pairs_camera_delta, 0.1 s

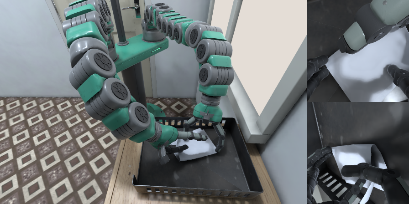R 104 152 539, 68 43 59, -73 51 46, 66, tips 0 -75 146, 12 -14 124, -12 31 147. L 173 143 570, -9 95 31, -90 -21 38, 98, tips 0 59 145, 12 -56 147, -12 -57 146. Camera 1326, -7 -73 -68

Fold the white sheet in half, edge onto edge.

R: position x=+2 y=+4 z=-4 rotation rx=-0.8 ry=-0.6 rz=-0.8 grip=-1 thumb thumb_x=+0 thumb_y=-1 thumb_z=+0 index index_x=+0 index_y=+0 index_z=+0 middle middle_x=+0 middle_y=-1 middle_z=+0 | L: position x=+1 y=+3 z=+2 rotation rx=-0.1 ry=+0.5 rz=-0.4 grip=-1 thumb thumb_x=+0 thumb_y=-1 thumb_z=+1 index index_x=+0 index_y=+0 index_z=+0 middle middle_x=+0 middle_y=-1 middle_z=+1
